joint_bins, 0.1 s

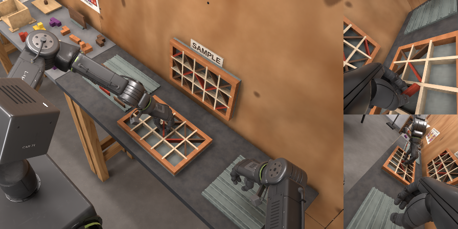R joints 96 64 -97 95 123 -65 -57, 500 -253 130, 0 0 -100, 17 99 0, 14, tips 13 26 104, 20 53 105, 5 53 105, -9 33 55, -17 33 50. L joints 101 41 -120 108 64 -33 40, 528 93 38, 2 0 -100, -75 66 -1, 1, tips 13 -33 105, 21 -46 106, 6 -47 105, -8 -36 47, -18 -35 43. Torso joints 702. Base. Camera 41 -435 995, 45 45 -78, 71 -70 0

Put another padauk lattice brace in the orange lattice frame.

128 128 128 128 128 128 128 45 128 128 128 128 128 128 128 128 128 128 128 128 128 128 128 127 128 129 128 124 127 132 0 128 128 128 128 128 128 128 128 128 128 128 128 128 128 128 128 128 128 128
